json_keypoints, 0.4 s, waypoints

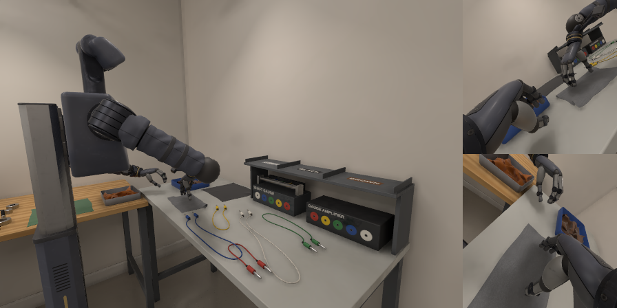R 428 106 39, -1 0 -100, 6 100 0, 90, tips 15 -6 124, 21 99 126, 4 99 126, -13 100 121, -28 99 105. L 366 319 73, 48 -40 -78, -72 32 -61, 25, tips 15 -27 125, 21 -67 126, 4 -67 126, -13 -67 122, -28 -70 109. Base. Camera -33 -955 432, 58 80 -15, 81 -59 -2
{"right": {"points": [428.4, 106.5, 158.5, 424.4, 51.4, 38.7, 430.8, 161.0, 38.3], "thumb": [14.7, -5.6, 124.3], "index": [20.7, 99.4, 125.5], "middle": [3.9, 99.0, 125.6], "ring": [-12.8, 99.7, 121.3], "little": [-27.8, 99.3, 105.0]}, "left": {"points": [308.5, 367.8, 165.9, 350.1, 326.7, 58.6, 382.7, 312.0, 86.5], "thumb": [15.0, -26.5, 124.8], "index": [21.2, -67.1, 125.8], "middle": [3.6, -66.6, 125.8], "ring": [-12.5, -67.1, 121.8], "little": [-27.5, -69.5, 109.4]}, "base": [0.0, 0.0, 0.000]}

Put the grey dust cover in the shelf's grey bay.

{"right": {"points": [428.2, 106.2, 135.9, 424.1, 51.2, 16.0, 430.8, 160.8, 15.8], "thumb": [14.8, -5.5, 124.4], "middle": [4.0, 99.2, 125.6], "ring": [-12.7, 99.9, 121.3], "little": [-27.7, 99.5, 105.1]}, "left": {"points": [308.1, 367.1, 165.8, 349.6, 326.2, 58.5, 382.4, 311.4, 86.5], "thumb": [14.8, -26.3, 124.8], "middle": [3.6, -66.6, 125.7], "ring": [-12.8, -66.9, 121.3], "little": [-27.5, -69.7, 109.4]}, "base": [0.2, 0.0, 0.000]}
